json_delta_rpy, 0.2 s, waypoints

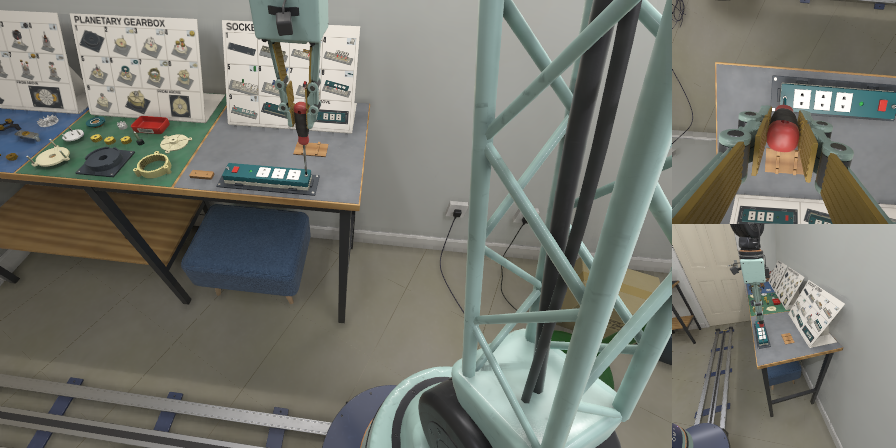R 675 59 215, 0 0 -100, 49 87 0, 31. Base. Camera 53 185 591, 61 -20 -77, -32 -95 0

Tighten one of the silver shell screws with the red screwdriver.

{"arm": {"position": {"x": -1.3, "y": 2.5, "z": -2.0}, "rotation": {"roll": -0.1, "pitch": 0.0, "yaw": -38.7}, "grip": 0.12}, "base": {"forward": 0.1, "left": 0.5, "turn_left": 0.0}}
